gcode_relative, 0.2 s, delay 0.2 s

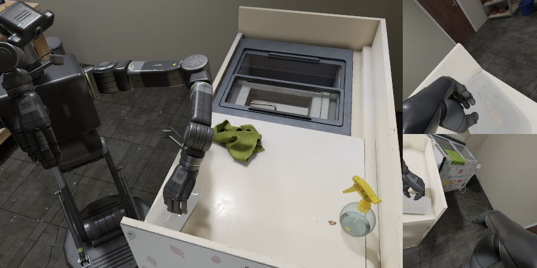R 369 3 323, 0 0 -100, 100 0 0, 96, tips 15 -12 123, 21 106 124, 4 106 125, -13 107 122, -28 104 102. L 523 255 76, 0 0 -100, -47 88 0, 14, tips 15 -32 124, 21 -61 125, 4 -61 126, -12 -62 122, -28 -64 110. Camera 1079 105 919, -65 28 -70, 45 89 -5

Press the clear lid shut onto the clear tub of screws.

T1 G91 G1 X0.6 Y0.3 Z-0.2
T2 G91 G1 X0.3 Y0.2 Z-0.5 A0.0 B0.0 C0.0 S13.5
